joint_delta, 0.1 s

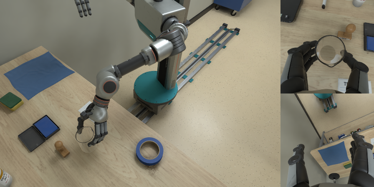R joints 133 -9 -118 25 -41 115 124, 558 25 285, 0 0 -100, 0 100 0, 126, tips 0 -75 145, 23 74 147, 0 74 147, -23 74 147. L joints -51 136 31 64 103 -45 130, 777 642 73, 58 28 -77, 43 -90 0, 65, tips 0 47 145, 23 -33 147, 0 -36 147, -23 -31 147. Torso joints 500. Base. Camera 782 1071 787, -32 -56 -76, -87 49 1

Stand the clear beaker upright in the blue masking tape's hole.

R500500500501500500500500 L500500500501500500500484t500481497i500507497m500510497r500505497 B500500500
